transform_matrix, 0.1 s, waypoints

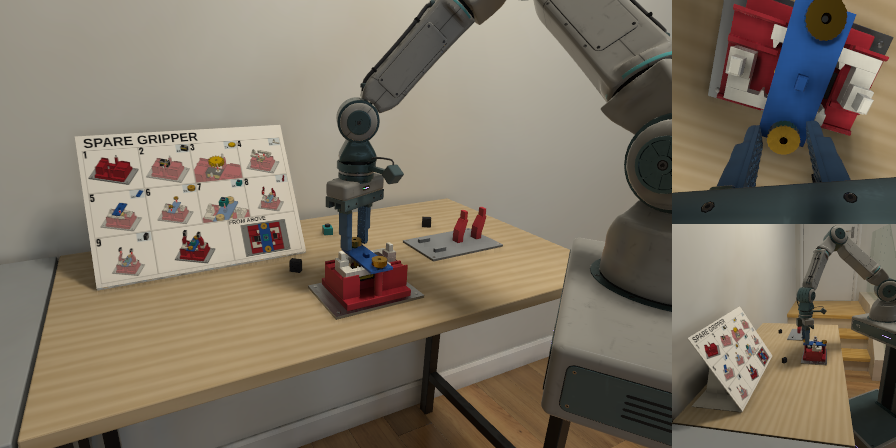R 530 -43 90, 0 0 -100, 23 97 0, 37. Base. Camera 172 670 415, 46 -82 -34, -87 -49 1
matrix: -0.974 0.227 0.002 0.530 0.227 0.974 0.000 -0.043 -0.002 0.001 -1.000 0.090; gripper: 0.037
base: 0.000 0.000 0.000

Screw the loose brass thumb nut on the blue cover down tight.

matrix: -0.973 0.232 0.002 0.530 0.232 0.973 0.001 -0.044 -0.002 0.001 -1.000 0.090; gripper: 0.000
